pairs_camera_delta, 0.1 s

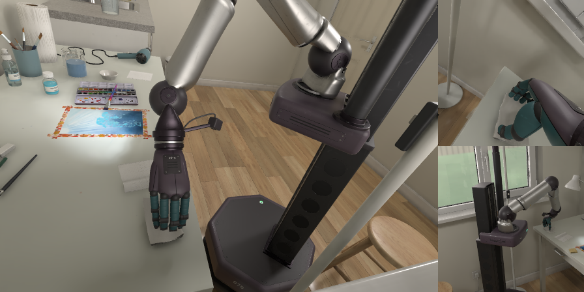R -97 139 505, -19 80 57, 28 60 -75, 62, tips 15 8 125, 21 85 125, 4 85 125, -13 86 122, -27 88 110. Camera 457, 19 -80 -57

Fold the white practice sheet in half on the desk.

position x=-2 y=+14 z=+9 rotation rx=+0.3 ry=-1.4 rz=-1.0 grip=+1 thumb thumb_x=+0 thumb_y=+0 thumb_z=-1 index index_x=+0 index_y=+0 index_z=+0 middle middle_x=+0 middle_y=+0 middle_z=+0 ring ring_x=+0 ring_y=+1 ring_z=+0 little little_x=+0 little_y=+0 little_z=+0
